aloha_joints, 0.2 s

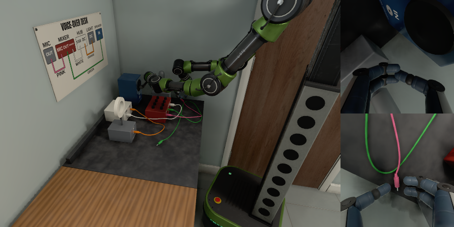R joints -20 27 57 -25 -109 -43, 572 -85 30, 7 6 -100, 49 87 9, 24, tips 0 -21 130, 12 20 130, -12 20 131. L joints -5 25 54 110 -27 95, 762 27 134, 49 -65 -58, 76 -2 65, 0, tips 0 4 128, 12 -3 130, -12 -2 129. Torso joints 689. Base. Camera 14 1016 688, 43 -72 -54, -85 -52 2
[-0.093, 0.431, 0.937, 1.926, -0.474, 1.666, 0.00, 0.000, 0.004, 0.128, 0.012, -0.003, 0.130, -0.012, -0.002, 0.129, -0.349, 0.467, 0.999, -0.433, -1.903, -0.747, 0.19, 0.000, -0.021, 0.130, 0.012, 0.020, 0.130, -0.012, 0.020, 0.131, 0.689, 0.000, 0.000, 0.000]

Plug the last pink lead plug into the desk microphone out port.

[-0.093, 0.431, 0.936, 1.926, -0.474, 1.666, 0.00, 0.000, 0.001, 0.127, 0.012, -0.001, 0.129, -0.012, -0.001, 0.129, -0.349, 0.491, 0.900, -0.423, -1.835, -0.715, 0.16, 0.000, -0.020, 0.130, 0.012, 0.019, 0.130, -0.012, 0.019, 0.131, 0.689, 0.000, 0.000, 0.000]
